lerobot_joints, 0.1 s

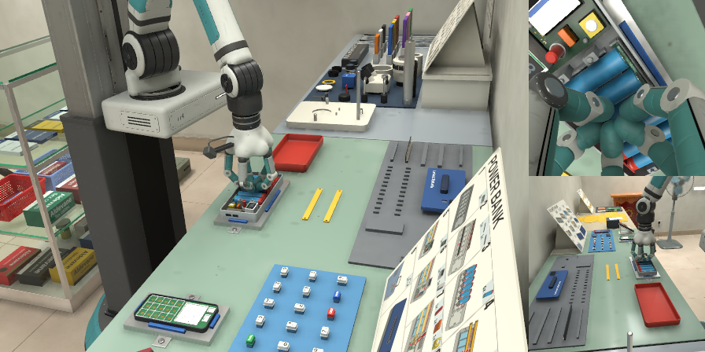R joints 20 17 135 5 30 -125, 402 -113 804, -1 5 -100, -18 98 5, 3, tips 0 -18 139, 16 -4 139, 5 1 135, -5 0 135, -16 -5 139. Torso joints 597. Base. Camera 972 -1015 1343, -46 77 -44, 87 48 -7
{"j1.pos": 20.3, "j2.pos": 16.6, "j3.pos": 134.8, "j4.pos": 5.3, "j5.pos": 30.3, "j6.pos": -125.0, "grip.pos": 2, "thumb_x.pos": 0.0, "thumb_y.pos": -17.7, "thumb_z.pos": 138.5, "index_x.pos": 15.7, "index_y.pos": -4.2, "index_z.pos": 139.0, "middle_x.pos": 5.4, "middle_y.pos": 1.3, "middle_z.pos": 135.2, "ring_x.pos": -4.8, "ring_y.pos": -0.2, "ring_z.pos": 134.7, "little_x.pos": -15.7, "little_y.pos": -5.2, "little_z.pos": 138.9, "t1.pos": 597.3, "forward.pos": 0.0, "left.pos": 0.0, "turn_left.pos": 0.0}

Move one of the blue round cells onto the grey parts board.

{"j1.pos": 20.3, "j2.pos": 16.6, "j3.pos": 134.7, "j4.pos": 5.3, "j5.pos": 30.3, "j6.pos": -125.0, "grip.pos": 0, "thumb_x.pos": 0.0, "thumb_y.pos": -21.4, "thumb_z.pos": 142.0, "index_x.pos": 13.1, "index_y.pos": -4.1, "index_z.pos": 139.3, "middle_x.pos": 4.0, "middle_y.pos": 5.7, "middle_z.pos": 139.0, "ring_x.pos": -3.5, "ring_y.pos": 5.4, "ring_z.pos": 138.5, "little_x.pos": -13.7, "little_y.pos": -4.5, "little_z.pos": 139.2, "t1.pos": 597.3, "forward.pos": 0.1, "left.pos": 0.0, "turn_left.pos": 0.0}
